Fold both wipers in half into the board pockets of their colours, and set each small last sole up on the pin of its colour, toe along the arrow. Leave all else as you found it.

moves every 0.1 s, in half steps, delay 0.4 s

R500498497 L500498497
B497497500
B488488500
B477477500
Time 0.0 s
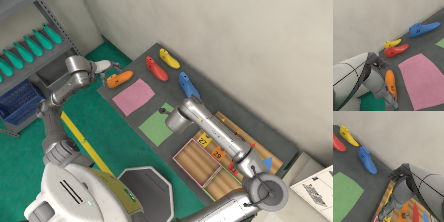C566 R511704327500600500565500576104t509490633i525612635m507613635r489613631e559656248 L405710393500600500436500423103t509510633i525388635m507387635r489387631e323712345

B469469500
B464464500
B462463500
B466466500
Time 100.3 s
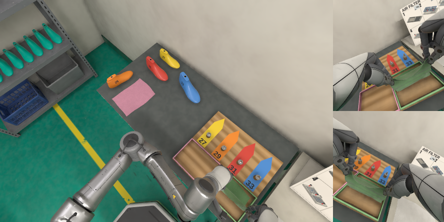C566 R562707229486598510571503570000t518545635i517558636m507549568r489546560e575642122 L538707254510598486429497429000t517458637i518445636m507452567r489453560e447691291

R477520485t503523491 L478520482t504470489e493504504
R481516487498500501500t503523491 L482518484t504470489e491490508
R487512490t503523491 L485512489t504470489e492486509
R492506494t503523491 L492506494t504470489e497492505
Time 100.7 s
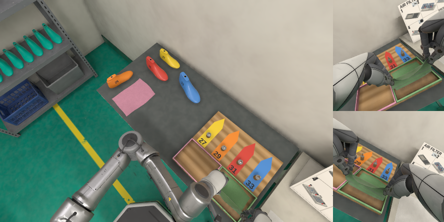C566 R559712225485598509571504570000t518545635i517558636m507549568r489546560e575643121 L534711251509598485429496430000t517458637i518445636m507452567r489453560e446694291

R495502497t503523491 L496502498t504470489e498496501
Rt503523491 L497498500t504470489e498498501
Rt503523491 Lt504470489
Rt503523491 Lt504470489
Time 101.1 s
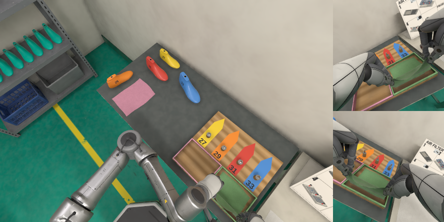C566 R555716222484598509571506570000t518545635i517558636m507549568r489546560e575644120 L531715247509598485430495429000t517458637i518445636m507452567r489453560e444693292

Rt503523491 Lt504470489
Rt503523491 Lt504470489
Rt503523491 Lt504470489
Rt503523491 Lt504470489
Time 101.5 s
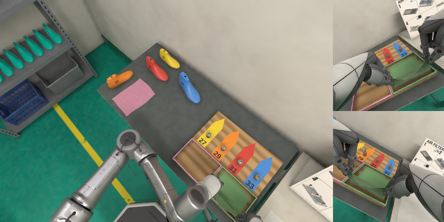C566 R555716222484598508571506570000t518545635i517558636m507549568r489546560e575644120 L531716247509598484429495429000t517458637i518445636m507452567r489453560e444692293

Rt503523491 Lt504470489
Rt503523491 Lt504470489
Rt503523491 Lt504470489
Rt503523491 Lt504470489
Rt503523491 Lt504470489
Rt503523491 Lt504470489
Rt503523491 Lt504470489
Rt503523491 Lt504470489
Rt503523491 Lt504470489
Rt503523491 Lt504470489
Rt503523491 Lt504470489
Rt503523491 Lt504470489
Rt503523491 Lt504470489
Rt503523491 Lt504470489
Rt503523491 Lt504470489
Rt503523491 Lt504470489
Rt503523491 Lt504470489
Rt503523491 Lt504470489
Rt503523491 Lt504470489
Rt503523491 Lt504470489
Rt503523491 Lt504470489
Rt503523491 Lt504470489
Rt503523491 Lt504470489
Rt503523491 Lt504470489
Rt503523491 Lt504470489
Rt503523491 Lt504470489
Rt503523491 Lt504470489
Rt503523491 Lt504470489
Rt503523491 Lt504470489
Rt503523491 Lt504470489
Rt503523491 Lt504470489
Rt503523491 Lt504470489
Rt503523491 Lt504470489
Rt503523491 Lt504470489
Rt503523491 Lt504470489
Rt503523491 Lt504470489
Rt503523491 Lt504470489
Rt503523491 Lt504470489
Rt503523491 Lt504470489
Rt503523491 Lt504470489
Rt503523491 Lt504470489
Rt503523491 Lt504470489
Rt503523491 Lt504470489
Rt503523491 Lt504470489
Rt503523491 Lt504470489
Rt503523491 Lt504470489
Rt503523491 Lt504470489
Rt503523491 Lt504470489
Rt503523491 Lt504470489
Rt503523491 Lt504470489
Rt503523491 Lt504470489
Rt503523491 Lt504470489
Rt503523491 Lt504470489
Rt503523491 Lt504470489
Rt503523491 Lt504470489
Rt503523491 Lt504470489
Rt503523491 Lt504470489
Rt503523491 Lt504470489
Rt503523491 Lt504470489
Rt503523491 Lt504470489
Rt503523491 Lt504470489
Rt503523491 Lt504470489
Rt503523491 Lt504470489
Rt503523491 Lt504470489
Rt503523491 Lt504470489
Rt503523491 Lt504470489
Rt503523491 Lt504470489
Rt503523491 Lt504470489
Rt503523491 Lt504470489
Rt503523491 Lt504470489
Rt503523491 Lt504470489
Rt503523491 Lt504470489
Rt503523491 Lt504470489
Rt503523491 Lt504470489
Rt503523491 Lt504470489
Rt503523491 Lt504470489
Rt503523491 Lt504470489
Rt503523491 Lt504470489
Rt503523491 Lt504470489
Rt503523491 Lt504470489
Rt503523491 Lt504470489
Rt503523491 Lt504470489
Rt503523491 Lt504470489
Rt503523491 Lt504470489
Rt503523491 Lt504470489
Rt503523491 Lt504470489
Rt503523491 Lt504470489
Rt503523491 Lt504470489
Rt503523491 Lt504470489
Rt503523491 Lt504470489
Rt503523491 Lt504470489
Rt503523491 Lt504470489
Rt503523491 Lt504470489
Rt503523491 Lt504470489
Rt503523491 Lt504470489
Rt503523491 Lt504470489
Rt503523491 Lt504470489
Rt503523491 Lt504470489
Rt503523491 Lt504470489
Rt503523491 Lt504470489
Rt503523491 Lt504470489
Rt503523491 Lt504470489
Rt503523491 Lt504470489
Rt503523491 Lt504470489
Rt503523491 Lt504470489
Rt503523491 Lt504470489
Rt503523491 Lt504470489
Rt503523491 Lt504470489
Rt503523491 Lt504470489
Rt503523491 Lt504470489
Rt503523491 Lt504470489
Rt503523491 Lt504470489
Rt503523491 Lt504470489
Rt503523491 Lt504470489
Rt503523491 Lt504470489
Rt503523491 Lt504470489
Rt503523491 Lt504470489
Rt503523491 Lt504470489
R498500501498500501500t503523491 L498500501498500501500t504470489
R501502504497500503500t503523491 L501502504497500503500t504470489
R505504506495500504500t503523491 L505504509495500504500t504470489
R509504511494500505500t503523491 L509506511494500505500t504470489
R513504515495500507500t503523491 L514506514494500505500t504470489
R518504519495500507500t503523491 L518504519494500505500t504470489
R518506519494500505500t503523491 L517504520495500507500t504470489
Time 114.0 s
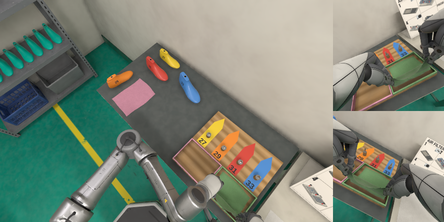C566 R555717223482598507571508570000t518545635i517558636m507549568r489546560e575645122 L531716248507598483430493429000t517458637i518445636m507452567r489453560e444692293

R517506517494500505500t503523491 L515504519495500507500t504470489
R516506516497500505500t503523491e503504523 L517506517494500505500t504470489
R516508516497500505500t503523491 L516508516495502504500t504470489
R516508516495502504500t503523491 L514510517495502504500t504470489
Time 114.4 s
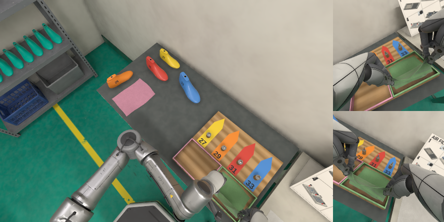C566 R559718226478598503571514569000t518545635i517558636m507549568r489546560e576646124 L534717251503598479430487430000t517458637i518445636m507452567r489453560e444692292

R514510514495502504500t503523491 L514510517495500504500t504470489
R513510515495500504500t503523491 L514510517495500504500t504470489
R513512513495500504500t503523491 L513510515495500504500t504470489
R510512512495502504500t503523491 L511512514495500504500t504470489
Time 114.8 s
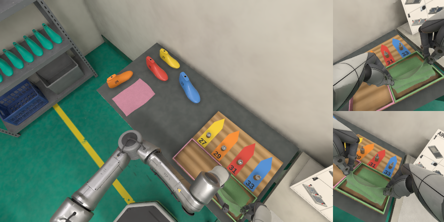C566 R563720230473596498570520569000t518545635i517558636m507549568r489546560e577647130 L539720255498597474430480431000t517458637i518445636m507452567r489453560e446692291

R510514512497502505500t503523491 L510514512495500504500t504470489
R510514512497502505500t503523491 L512514511497502503500t504470489
R510516512497500503500t503523491 L512514511497502503500t504470489
R509516511497500503500t503523491 L510516512495500504500t504470489
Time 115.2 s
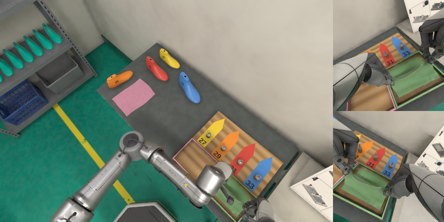C566 R566723232470595495569525567000t518545635i517558636m507549568r489546560e578649133 L542722258494595471431475432000t517458637i518445636m507452567r489453560e447692290

R509514511497502503500t503523491 L509516514497500503500t504470489
R508514509497502503500t503523491 L508514509497500503500t504470489
R506516508497500503500t503523491 L506514508497500503500t504470489
R506516508497500503500t503523491 L506516508497500503500t504470489
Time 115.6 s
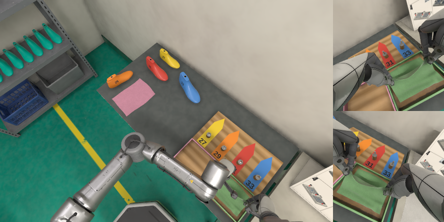C566 R569727235467594492569530566000t518545635i517558636m507549568r489546560e578652137 L545726261491594468431471434000t517458637i518445635m507452567r489453560e449693289

R505516506497502503500t503523491 L504518507497502503500t504470489
R505516506497502503500t503523491 L504516507t504470489
R502514506t503523491 L504512507498500501500t504470489
R502512506498500501500t503523491 L504510505t504470489
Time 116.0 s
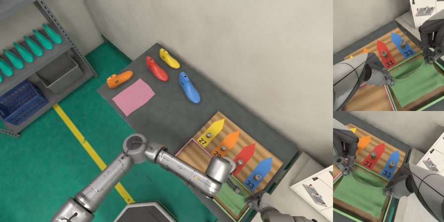C566 R571731237464593490568534565000t518545635i517558636m507549568r489546560e579655141 L547730263488593465432466435000t517458637i518445635m507452567r489453560e451694287

R503510503t503523491 L503510503t504470489
R501508502t503523491 L500510503500500500500t504470489
R500508503500500500500t503523491 L500510503498500501500t504470489
R498506504t503523491 L500508503t504470489
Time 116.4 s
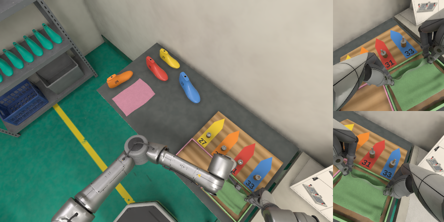C566 R573735239462592488568536563000t518545635i517558636m507549568r489546560e579658144 L549734265486592463432464436000t517458637i518445635m507452567r489453560e452695286

R498504501498500501500t503523491 L498506501t504470489
R497502500t503523491 Lt504470489
R497500500t503523491 Lt504470489
Rt503523491 Lt504470489
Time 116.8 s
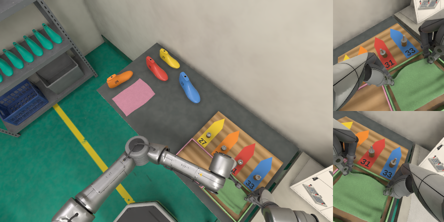C566 R573737240462591488568537563000t518545635i517558636m507549568r489546560e579659145 L550736266485591462432463437000t517458637i518445635m507452567r489453560e452696286

Rt503523491 Lt504470489
Rt503523491 Lt504470489
Rt503523491 Lt504470489
Rt503523491 Lt504470489
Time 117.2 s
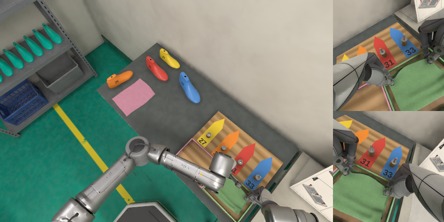C566 R573738240461591487568538563000t518545635i517558636m507549568r489546560e579659145 L550737266485591462432463437000t517458637i518445635m507452567r489453560e452696286

Rt503523491 Lt504470489
Rt503523491 Lt504470489
Rt503523491 Lt504470489
Rt503523491 Lt504470489
Rt503523491 Lt504470489
Rt503523491 Lt504470489
Rt503523491 Lt504470489
Rt503523491 Lt504470489
Rt503523491 Lt504470489
Rt503523491 Lt504470489
Rt503523491 Lt504470489
Rt503523491 L497500500t504470489
R499500498t503523491 Lt504470489
R497502497t503523491 L497500497t504470489
R496502495t503523491 L496500495t504470489
R495500494t502520492i504478491m500500501r500500501 L495500497t503474491i503520491m500500502r500501501
R493496495t501512495i502486495m500499506r500498505 L493498498t502483494i502512495m500501506r500502505
R492496496t500501498i501496498r500498509 L492496496t501494497i500502499m500499508r500502507
R495496497t500497499i500501499m500498509r500500507 Lt500499498i498498499m500501510r500503508
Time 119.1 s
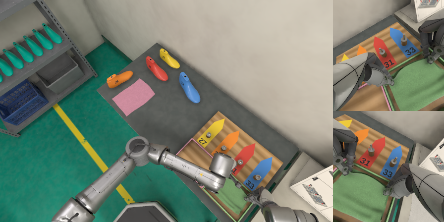C566 R573738239461591487568538563000t518545635i517558636m507549568r489546560e579660145 L550737265485591462432463437000t517458637i518445635m507452567r489453560e452697285

R495496497i500499499m500500508r500499506 L495496497i499499500r500502507
R495494497t500498500i500501499 L495496497t500499498i499498500m500501504r500501504
Rt500496500i500503500 L495496497t500500499i499498500
R496496498t499494500i499506500 Lt499505498i499494499
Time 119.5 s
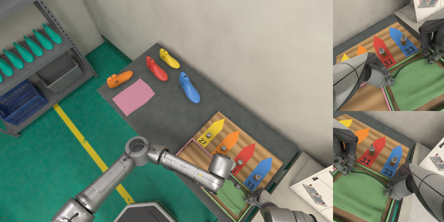C566 R573738238461591487568538563000t517543634i517559636m507547575r489544568e579659144 L549737265485592462432463437000t517458635i518443636m507452576r489456567e451697286

Rt499493500i499507500 L496498498t499508499i499491499
Lt499507501i499494500
hold
hold
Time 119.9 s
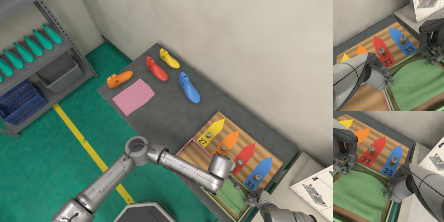C566 R572738238461591487568538563000t517540634i517561635m507547580r489543571e579659144 L548737264485592462432463437000t517458634i517440636m507453580r489457571e451697286

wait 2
R497496500 L497496500
R497494500 L498494501t500499500
R498490501502500499500 L500490503t500500499
R500488503i500501500 L500488503t500499500
R500486503 L501486502502500499500t500501500i500499500
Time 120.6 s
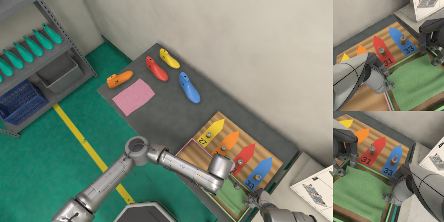C566 R572738238461591487568538563007t516534634i517567635m507548581r489543571e579659144 L548737264485591462432463437006t516466635i517433635m507453580r489457571e451697286

R500484503502498499500t500499500 L501486502
R501482504503498497500i500501500e498490504 L500482503503498497500t500502500i500498500
R500478503503500495500 L497478503505498496500t500501500i499500500
R497472503505500493500t500498500i500502500 L494472502506498492500t500502500i500498500
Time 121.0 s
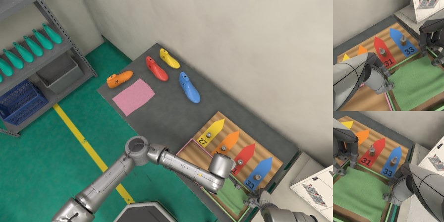C566 R573736238461591488568537563007t516534634i517567635m507548581r489543571e579658143 L549735265485591462432463437006t516465634i517433635m507453580r489457571e452696286

R494466505508498491500t500499500 L493468504508498491500t500500499i500499500e492484512
R492464506510496490500t499497500i499503500 L490464503508498491500t500503500i500497500
R494464505510498490500t500499500i499501500 L490462503508498491500t500501500i500499500
R495468504508498491500t500498500i500502500 L493468504508498491500t499503500i499497500
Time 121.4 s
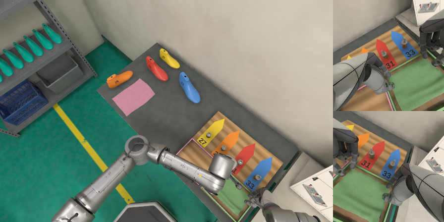C566 R573733239463592489568535564008t516533634i517567635m507548581r489543571e579656143 L549732265487593464432466435008t516467634i517432635m507453580r489457571e452694286

R494476502506498495500 L494476502508500494500
R497484503503500497500 L494486499
R497492503502500499500 L497494500i500499500
hold
